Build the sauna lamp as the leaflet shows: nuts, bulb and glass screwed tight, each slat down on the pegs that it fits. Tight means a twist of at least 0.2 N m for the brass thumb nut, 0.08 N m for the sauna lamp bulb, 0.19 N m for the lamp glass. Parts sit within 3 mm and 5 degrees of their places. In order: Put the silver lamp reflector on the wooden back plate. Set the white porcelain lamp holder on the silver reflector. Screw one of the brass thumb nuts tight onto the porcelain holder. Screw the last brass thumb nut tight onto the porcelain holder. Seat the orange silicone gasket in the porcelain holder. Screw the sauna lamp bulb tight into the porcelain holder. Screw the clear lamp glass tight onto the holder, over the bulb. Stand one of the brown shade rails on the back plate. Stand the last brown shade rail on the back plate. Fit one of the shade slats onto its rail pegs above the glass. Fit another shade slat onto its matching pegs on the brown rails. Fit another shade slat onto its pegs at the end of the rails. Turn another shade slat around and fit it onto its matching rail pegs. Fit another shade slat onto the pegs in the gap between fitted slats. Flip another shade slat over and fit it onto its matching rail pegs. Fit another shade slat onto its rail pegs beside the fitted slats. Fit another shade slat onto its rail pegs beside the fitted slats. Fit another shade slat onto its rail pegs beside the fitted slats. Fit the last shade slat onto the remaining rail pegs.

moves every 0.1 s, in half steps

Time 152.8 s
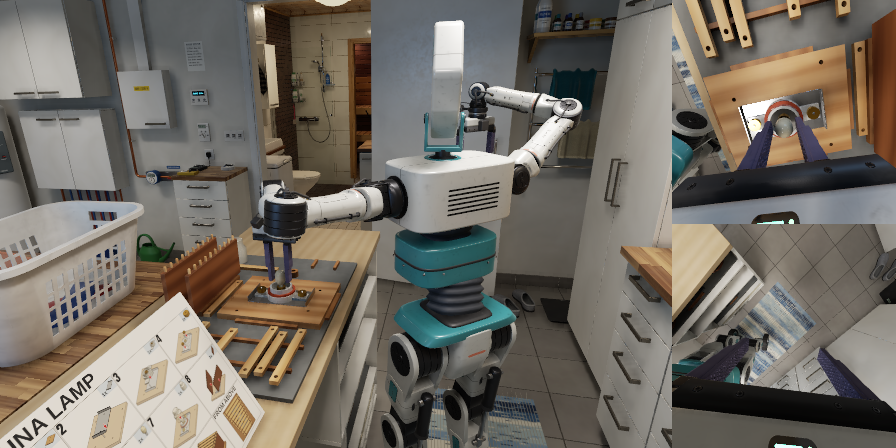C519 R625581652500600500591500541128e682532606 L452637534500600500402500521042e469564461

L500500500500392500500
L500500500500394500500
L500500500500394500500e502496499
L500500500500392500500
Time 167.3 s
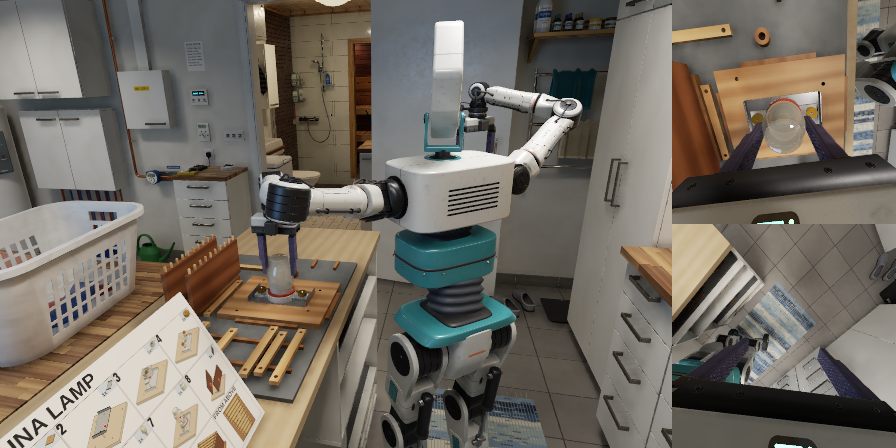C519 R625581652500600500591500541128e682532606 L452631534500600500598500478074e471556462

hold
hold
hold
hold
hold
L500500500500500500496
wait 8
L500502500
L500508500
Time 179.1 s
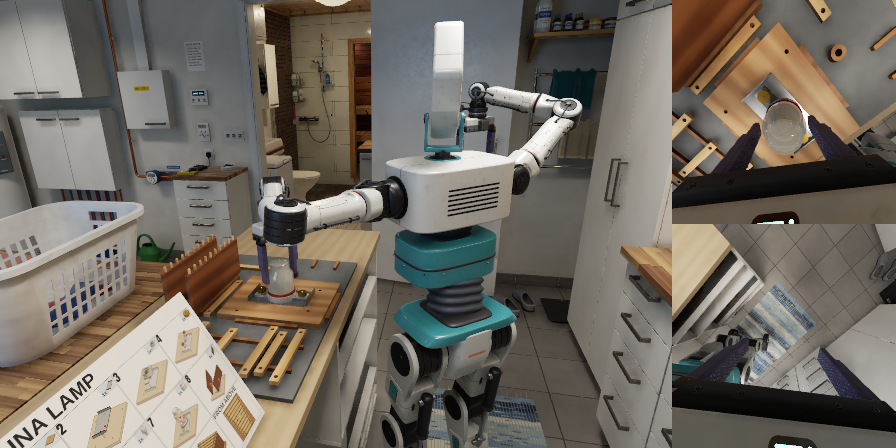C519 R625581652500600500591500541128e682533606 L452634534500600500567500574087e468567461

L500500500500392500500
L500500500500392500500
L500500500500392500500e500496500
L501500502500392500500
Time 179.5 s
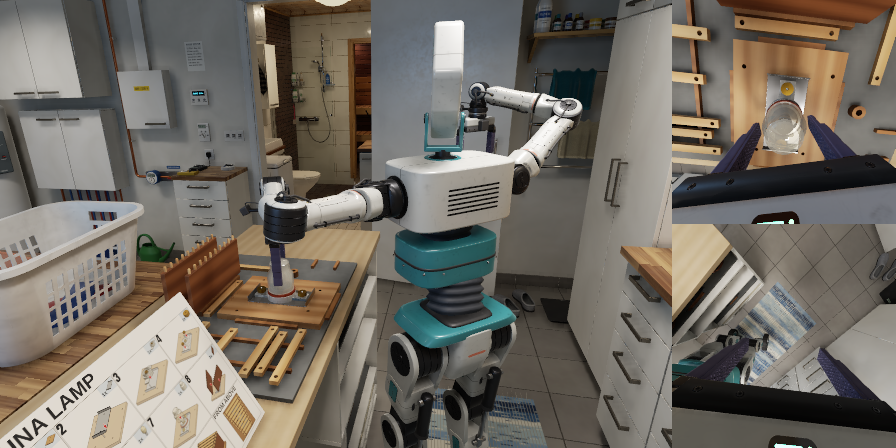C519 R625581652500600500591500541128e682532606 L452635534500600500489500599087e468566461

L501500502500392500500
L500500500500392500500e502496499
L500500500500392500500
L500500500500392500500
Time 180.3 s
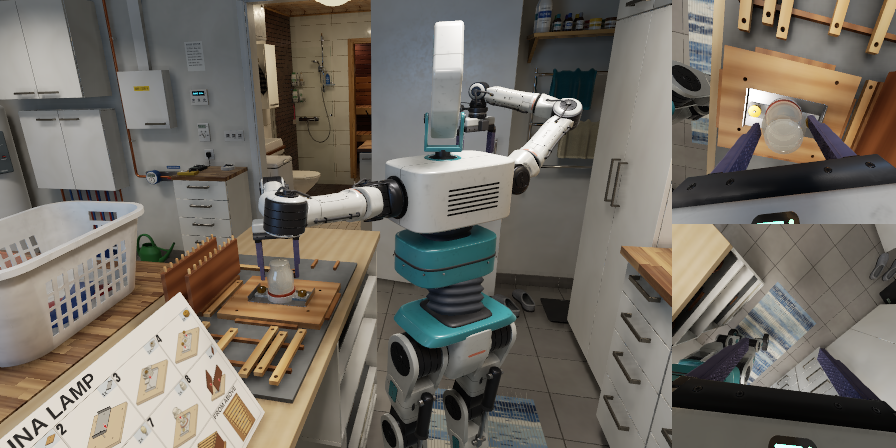C519 R625581652500600500591500541128e682532606 L452635534500600500402500478087e469563461

L500500500500392500500
L500500500500390500500
L500500500500416500500e500496500
L500500500500462500500
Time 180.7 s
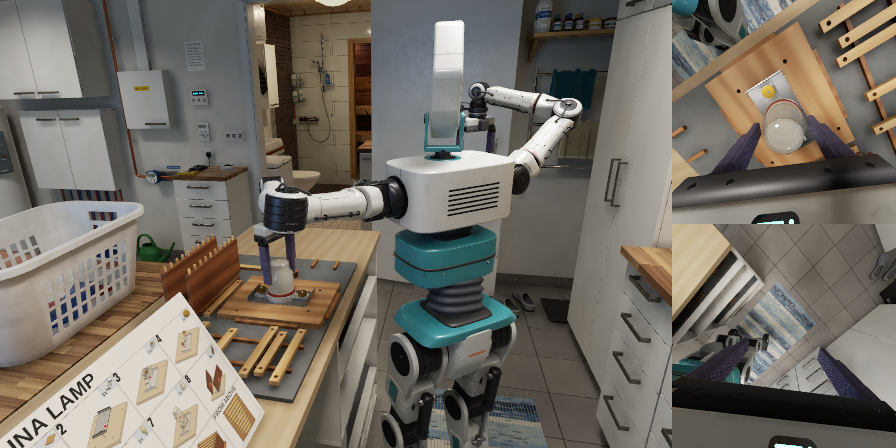C519 R625581652500600500591500541128e682532606 L452635534500600500445500417087e469562461

hold
hold
L500500500500500500486
hold
hold
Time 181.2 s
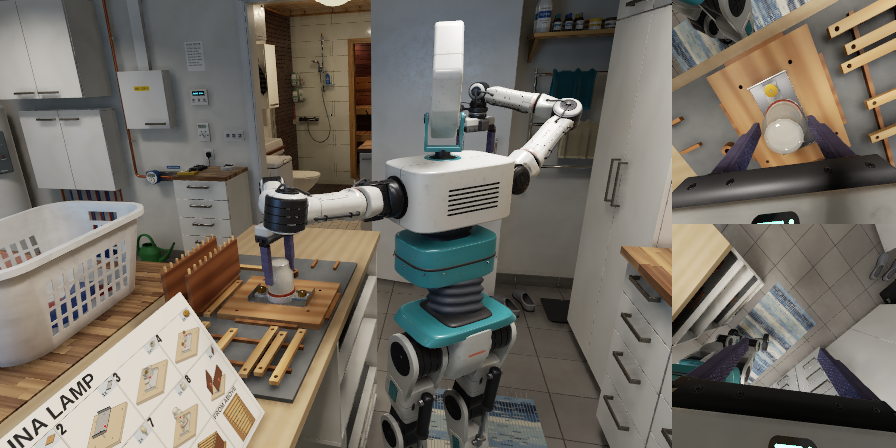C519 R625581652500600500591500541128e682532606 L452635534500600500448500414087e469562461

hold
hold
hold
L500500500500508500500
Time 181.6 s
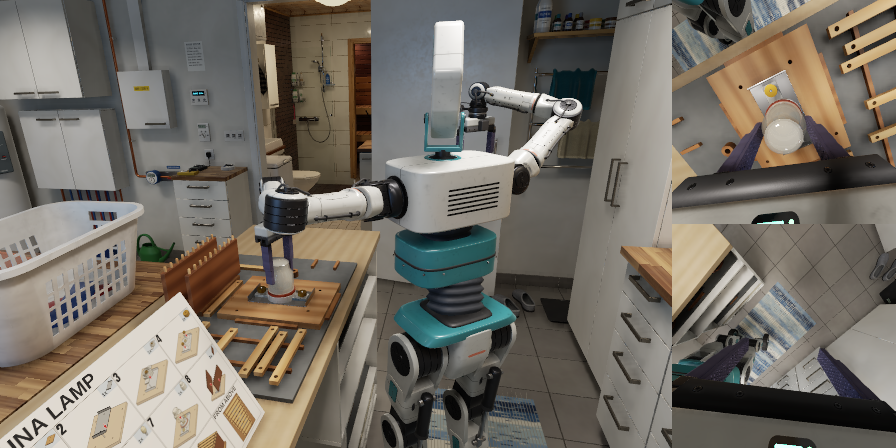C519 R625581652500600500591500541128e682532606 L452635534500600500448500415077e469562461

L500500500500546500500
L500500500500586500500
L500500500500604500500e499510498
L500500500500606500500
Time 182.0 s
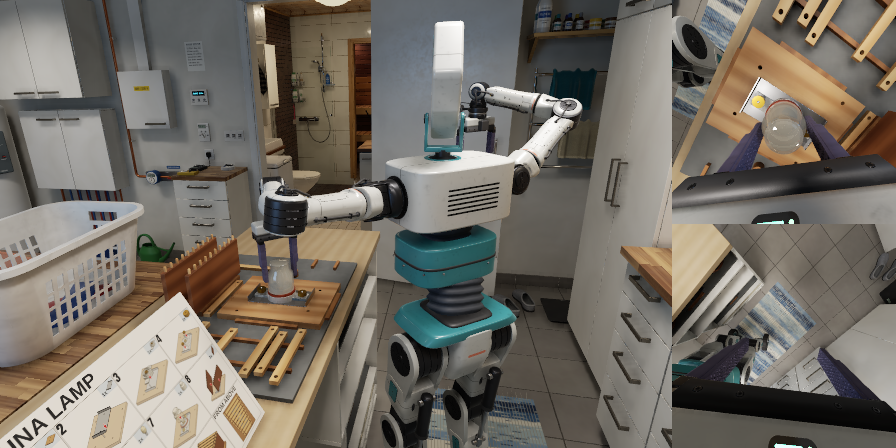C519 R625581652500600500591500541128e682533606 L452635534500600500407500464077e469563461

L500500500500606500500
L500500500500606500500e499510498
L500500500500606500500
L500500500500606500500
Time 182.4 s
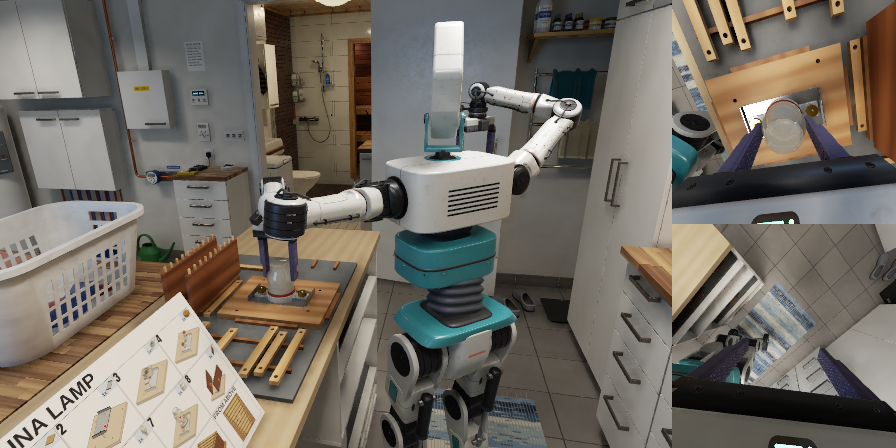C519 R625581652500600500591500541128e682533606 L452635534500600500410500544077e469564461

L500500500500606500500e499508498
L500500500500606500500
L500500500500606500500
L500500500500606500500e500506500
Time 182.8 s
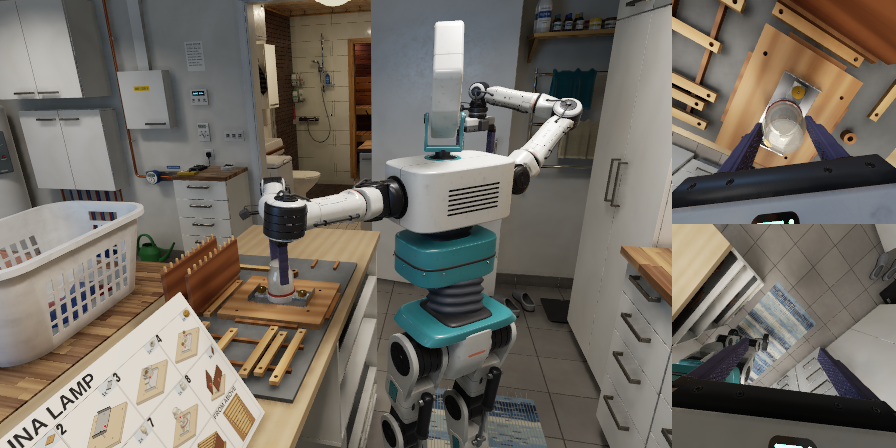C519 R625581652500600500591500541128e682532606 L452635534500600500471500596077e468565461

L500500500500606500500
L500500500500606500500e498512501
L500500500500606500500
L498500501500600500500
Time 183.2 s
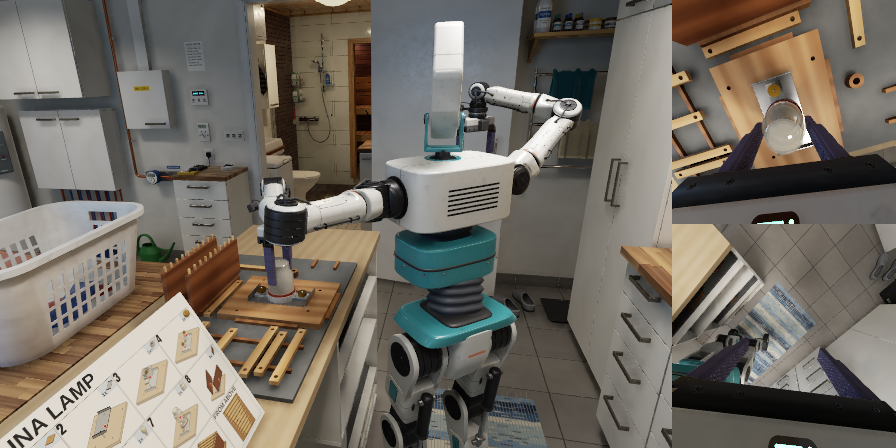C519 R625581652500600500591500541128e682533606 L452635534500600500549500587077e469567461

L498500501500562500500
L502500499499524498500
hold
hold
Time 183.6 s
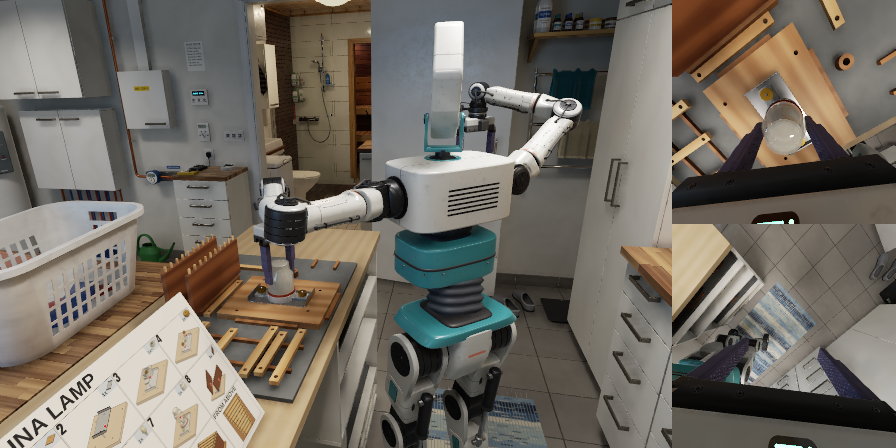C519 R625581652500600500591500541128e682533606 L452635534500600500564500577075e469567461

L500500500500524500500
L500500500500544500500
L500500500500532500500
hold
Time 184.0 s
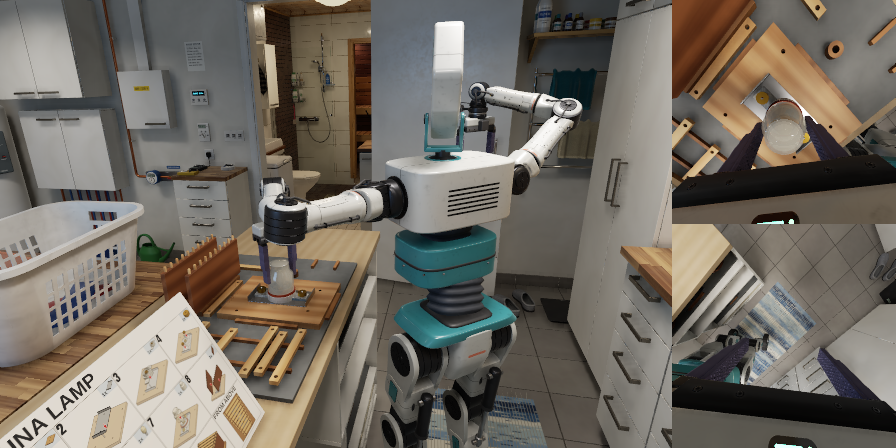C519 R625581652500600500591500541128e682533606 L452635534500600500578500563076e468567461

hold
L500500500500504500511
hold
hold
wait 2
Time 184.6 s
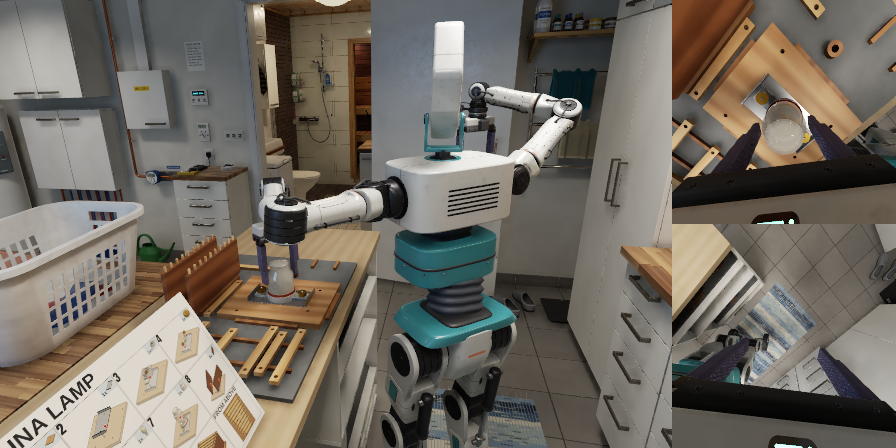C519 R625581652500600500591500541128e682533606 L452635534500600500578500562087e468567461

hold
hold
hold
L500488500
L500470500e497508502
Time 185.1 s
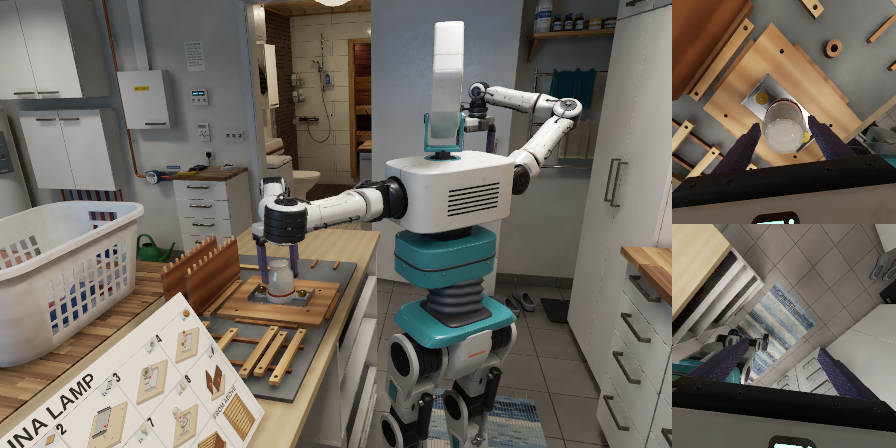C519 R625581652500600500591500541128e682533606 L452634534500600500579500562087e469567461

L500446500e494510505
L498428501500500500497e489506509
L490420503500492500507e482498516
L478424504499480498490e480478520
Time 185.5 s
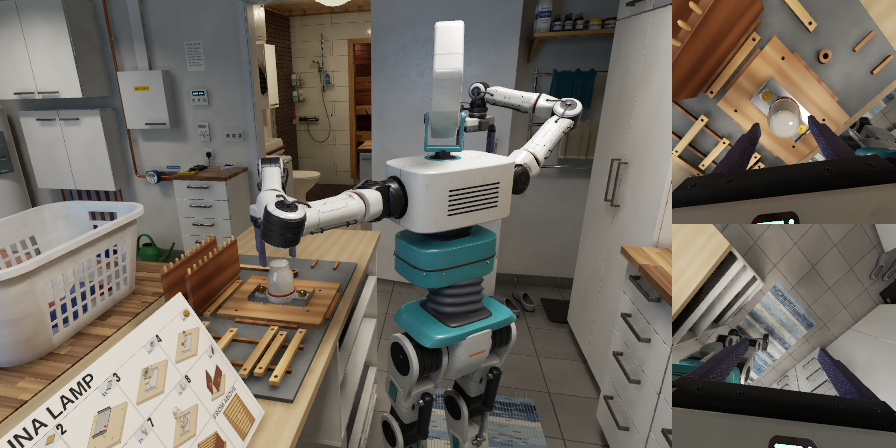C519 R625581652500600500591500541128e682532606 L451619535499600501577500563087e466568463

L459450509499450498500e486454521
L441474516499418498476e487446523
L430488517500404500500
L424494519500402503494
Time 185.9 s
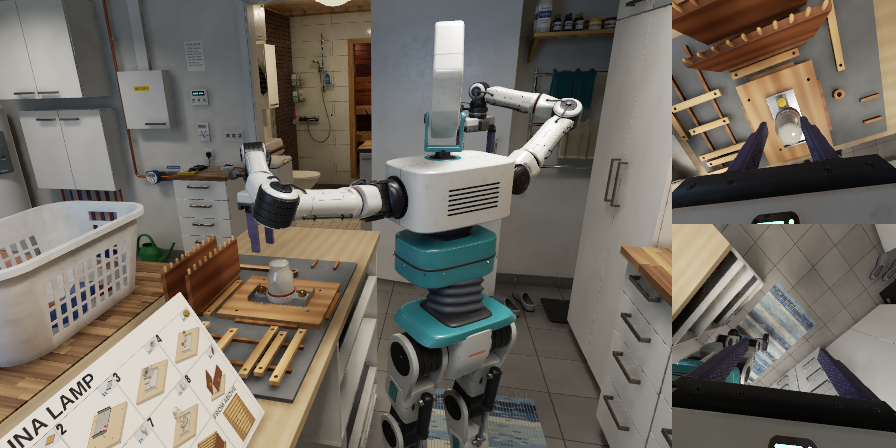C519 R625581652500600500591500541128e682532606 L439611538501600500533500594060e463559468

L422498520500402503500
L421500519501402502494
L421500519501404502500
L422500520500404503494
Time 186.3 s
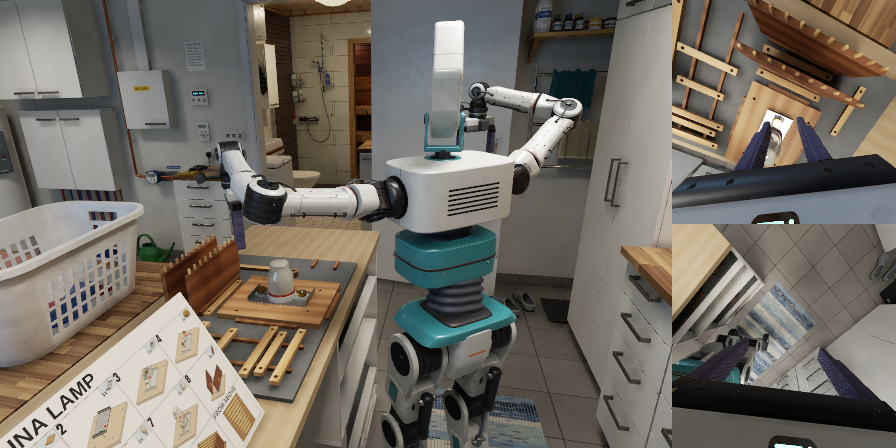C519 R625581652500600500591500541128e682532606 L422611542501600500459500591048e455561477

L422500520498402501500
L424502519501404502496
L436506515500414503500
L449508512500428503500
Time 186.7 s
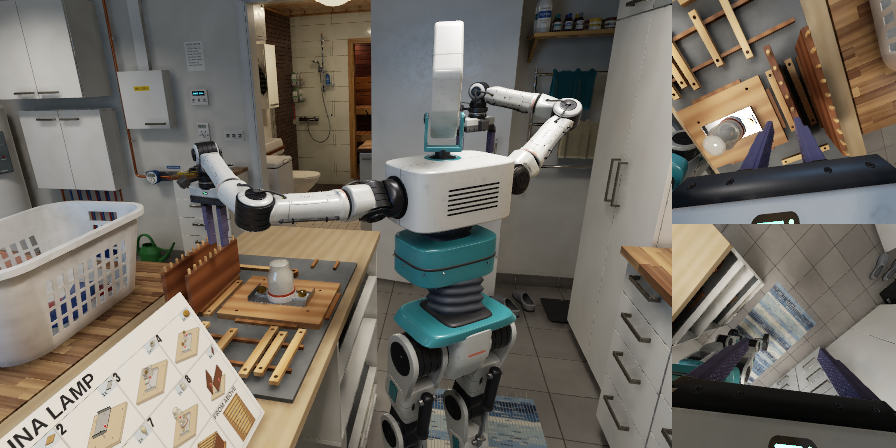C519 R625581652500600500591500541128e682532606 L406612546501600500409501541038e447569489

L468514507500458503500
L484518502
L496514501
hold
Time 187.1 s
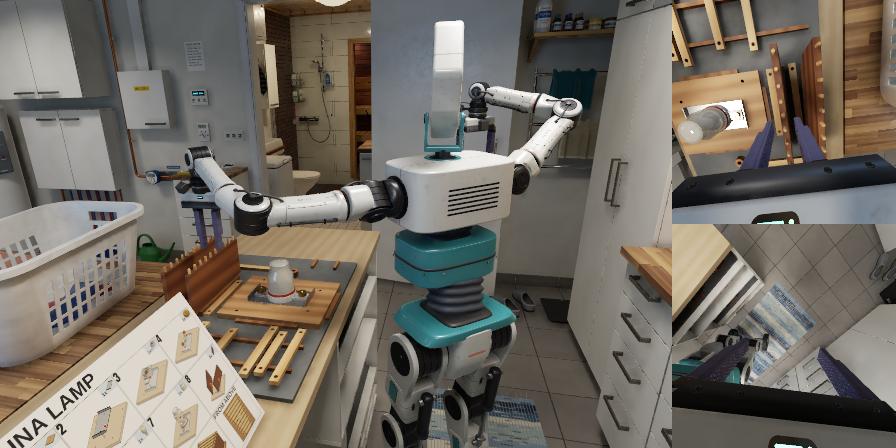C519 R625581652500600500591500541128e682532606 L401615547500600500403500524038e446572491

hold
hold
hold
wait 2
L498514501
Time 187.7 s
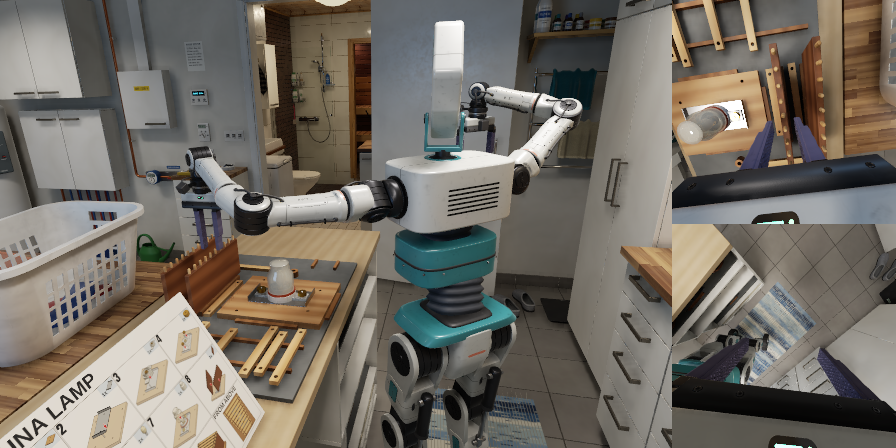C519 R625581652500600500591500541128e682532606 L401615547500600500403500524038e446571491

L498532501
L500554500
L500566500
L500558500
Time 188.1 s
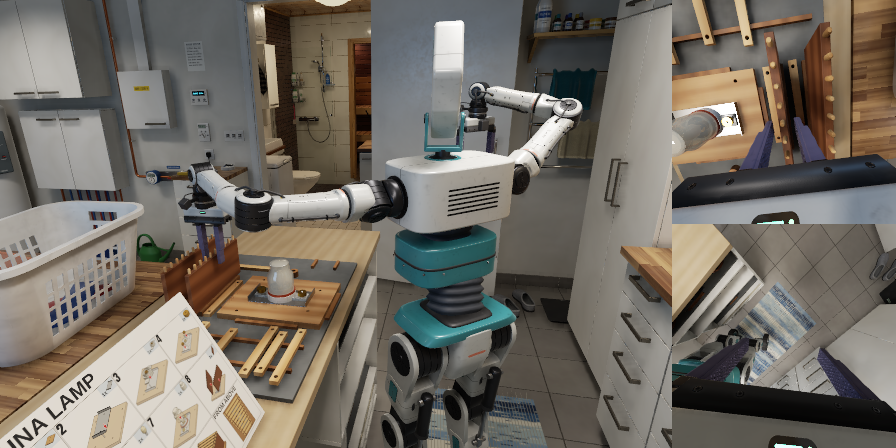C519 R625581652500600500591500541128e682532606 L401628547500600500403500524038e447569489

L498538501
L498518501
L500506500
hold
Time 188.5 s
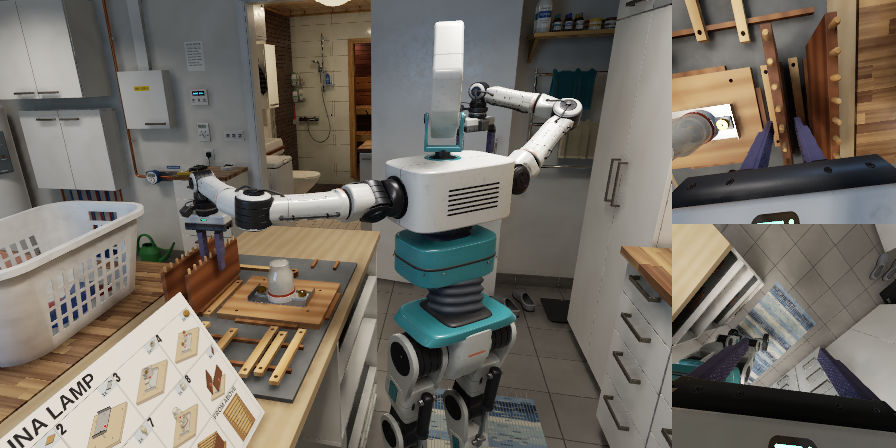C519 R625581652500600500591500541128e682532606 L401631547500600500403500524038e447568488

L500498500500500500462
hold
L500500500
hold
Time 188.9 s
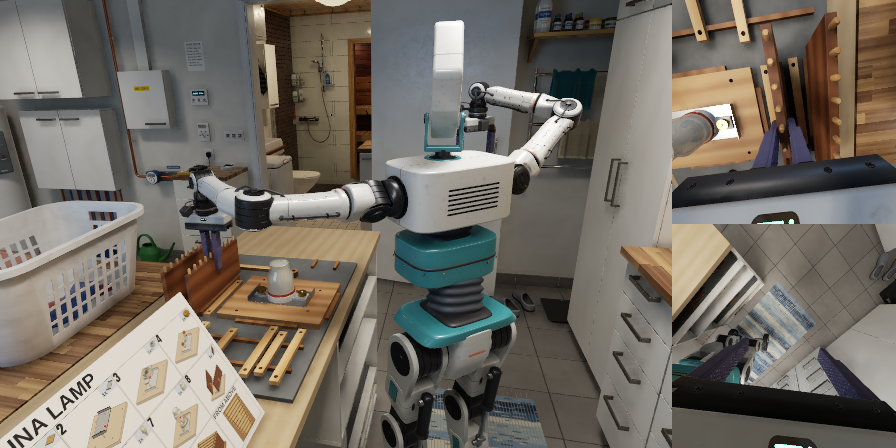C519 R625581652500600500591500541128e682532606 L401631547500600500403500524014e447568488

hold
hold
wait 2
L500486500
L501472502500502500500
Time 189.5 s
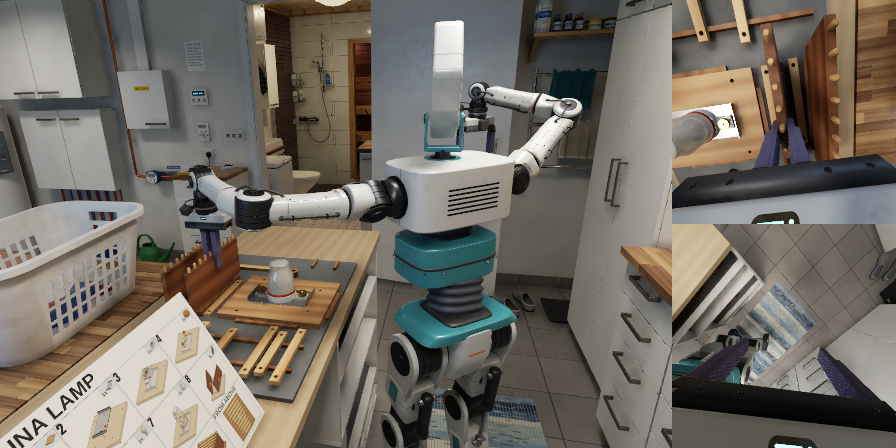C519 R625581652500600500591500541128e682532606 L401629547500600500403500524014e447568488

L507458512500508500500
L518452526500520500500
L544462547500542500500
L571478561500562500500
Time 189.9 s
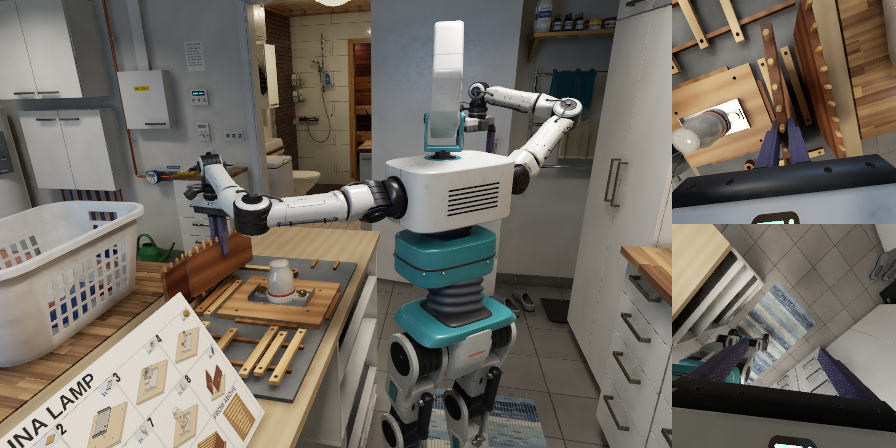C519 R625581652500600500591500541128e682532606 L408621555500600500412500547014e446572492

L595488547500570500500
L611492525502568499500
L620498507500568497500e513476467
L620500500500570497500
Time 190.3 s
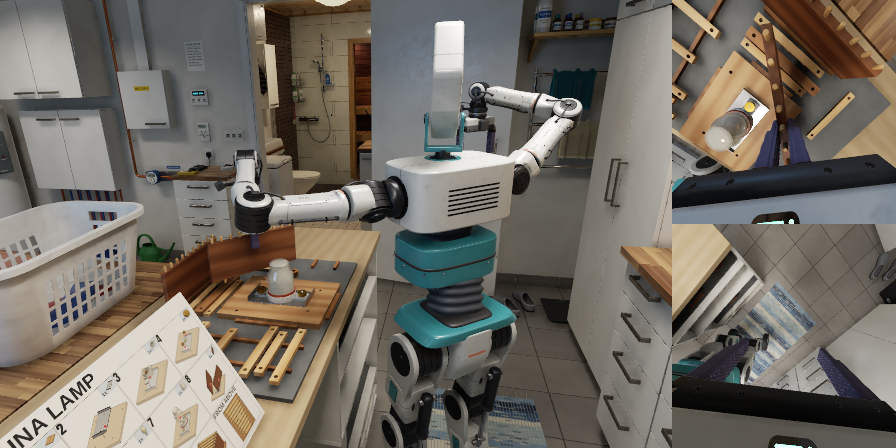C519 R625581652500600500591500541128e682532606 L433620560499600500449499586014e447570489

L608498495500582497500
L595500489498594497500
L580500478498596497500
L563502471500588497500
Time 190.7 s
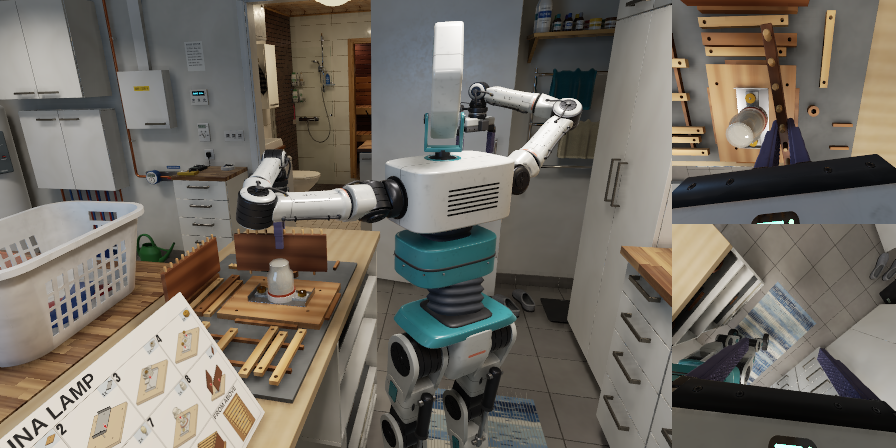C519 R625581652500600500591500541128e682532606 L452620557499600500517500598014e450566484

L543510474500562497500
L522518480499536498500
L507524489499516498500
L500526497500504500500
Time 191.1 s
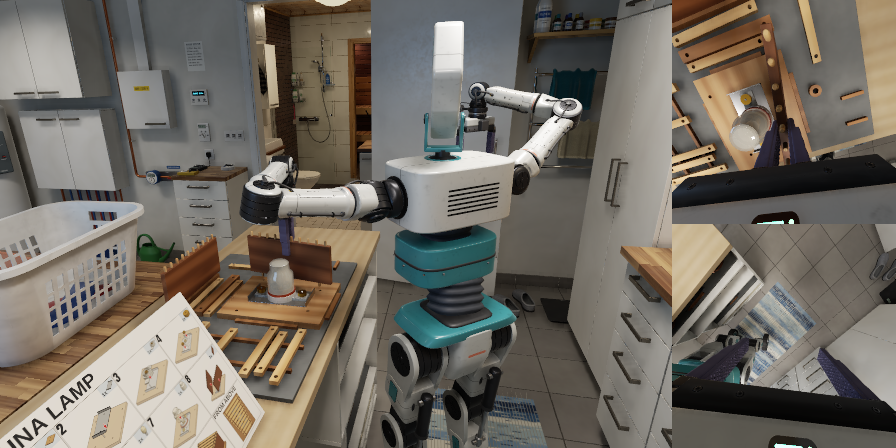C519 R625581652500600500591500541128e682533606 L457625553500600500541500591014e454561479

L500516500
hold
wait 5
L502500499
L503502498
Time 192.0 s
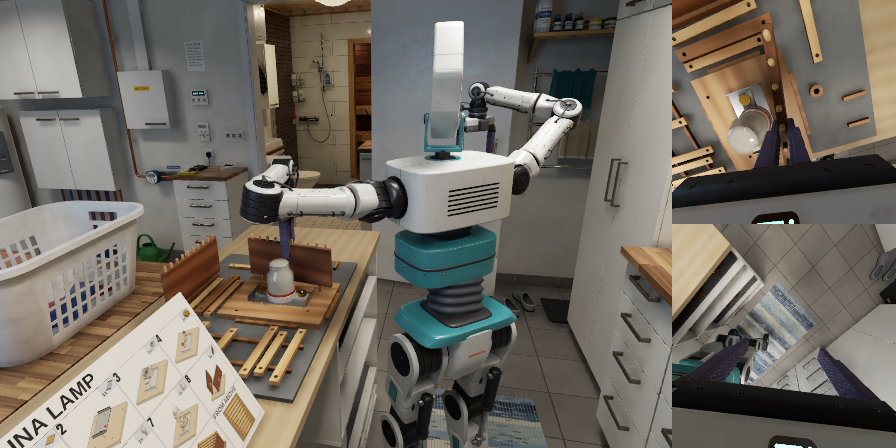C519 R625581652500600500591500541128e682533606 L457626553500600500541500591014e454561478

L502504499
L502508499
L500514500
L500516500
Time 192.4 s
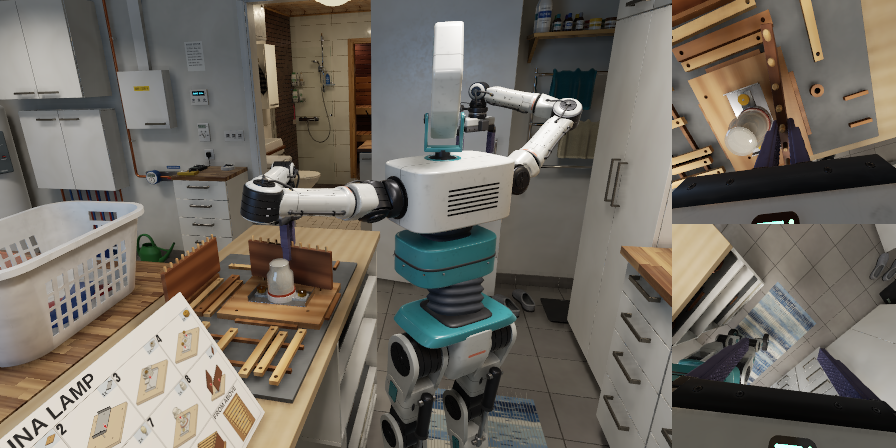C519 R625581652500600500591500541128e682533606 L457628553500600500541500591014e454561478

L500514500
L500510500
L502504499
hold
